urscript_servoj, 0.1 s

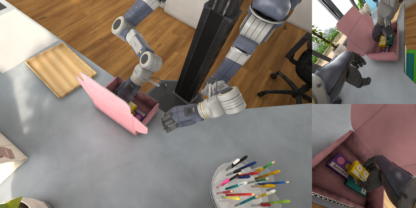R joints 17 46 -76 92 7 -91 49, 510 -51 805, 3 -26 -96, 99 10 0, 38, tips 15 20 124, 21 74 125, 4 74 125, -12 73 122, -27 71 109. L joints 4 26 15 107 35 -107 -46, 478 187 901, 10 -10 -99, -69 71 -14, 45, tips 15 -17 125, 21 -77 126, 4 -77 125, -12 -77 121, -28 -79 109. Torso joints 531. Base. Camera 807 282 1554, -45 -26 -86, -65 75 11
servoj([0.3043, 0.8016, -1.3350, 1.6011, 0.1173, -1.5821, 0.8595]) # right
rq_move(153) # right
set_thumb([0.015, 0.020, 0.124]) # right
set_index([0.021, 0.074, 0.125]) # right
set_middle([0.004, 0.074, 0.125]) # right
set_ring([-0.012, 0.073, 0.122]) # right
set_little([-0.027, 0.071, 0.109]) # right
servoj([0.0636, 0.4619, 0.2658, 1.8678, 0.6027, -1.8608, -0.8075]) # left
rq_move(136) # left
set_thumb([0.015, -0.017, 0.125]) # left
set_index([0.021, -0.077, 0.126]) # left
set_middle([0.004, -0.077, 0.125]) # left
set_ring([-0.012, -0.077, 0.121]) # left
set_little([-0.028, -0.079, 0.109]) # left
set_torso([0.531])
set_base([0.000, 0.000, 0.0000])

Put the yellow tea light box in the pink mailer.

servoj([0.3141, 0.7915, -1.3491, 1.5950, 0.1085, -1.5629, 0.8649]) # right
rq_move(191) # right
set_thumb([0.015, 0.051, 0.114]) # right
set_index([0.020, 0.057, 0.121]) # right
set_middle([0.005, 0.064, 0.123]) # right
set_ring([-0.012, 0.068, 0.121]) # right
set_little([-0.027, 0.070, 0.109]) # right
servoj([0.0639, 0.4628, 0.2659, 1.8681, 0.6031, -1.8621, -0.8068]) # left
rq_move(135) # left
set_index([0.021, -0.077, 0.125]) # left
set_base([0.000, 0.000, 0.0001])
